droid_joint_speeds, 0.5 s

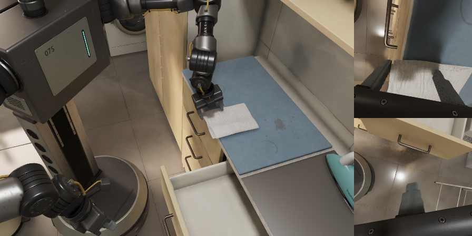R joints 102 63 -115 131 -53 -19 -104, 460 -310 942, 36 23 -90, 91 -30 29, 0. L joints 99 27 -125 107 -67 -13 123, 523 280 874, 18 20 -96, 68 68 27, 80. Torso joints 751. Camera 764 -510 1715, -31 61 -73, 89 45 0

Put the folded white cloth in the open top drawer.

[-0.02, -0.01, 0.00, 0.00, 0.01, -0.02, 0.00, 0.99, -0.08, -0.51, -0.17, -0.18, -0.26, -0.07, 0.42, 0.27, 0.007]
